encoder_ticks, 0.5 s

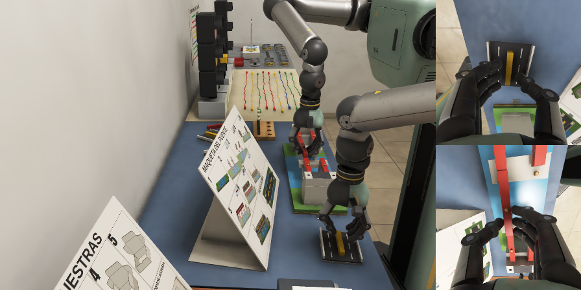R joints 100 3 -111 116 -67 -1 29, 357 30 112, 2 0 -100, -99 14 -2, 13, tips 0 -17 145, 23 14 146, 0 14 146, -23 15 146. L joints 92 78 -117 126 -69 -14 -55, 347 376 60, 0 0 -100, 98 -19 0, 24, tips 0 22 145, 23 -20 146, 0 -20 147, -23 -20 146. Torso joints 720. Base. Camera 651 1081 636, -1 -90 -43, -100 3 -3
3186,2077,780,3369,1281,2036,2383,13,0,-17,145,23,14,146,0,14,146,-23,15,146,3093,2937,721,3485,1260,1886,1417,24,0,22,145,23,-20,146,0,-20,147,-23,-20,146,720,0,0,2048

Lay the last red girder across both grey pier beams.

3227,2159,803,3410,1263,2079,2359,25,0,-22,145,23,20,146,0,19,146,-23,20,146,3093,2936,721,3485,1259,1886,1418,24,0,22,145,23,-19,146,0,-20,147,-23,-20,146,720,0,0,2048
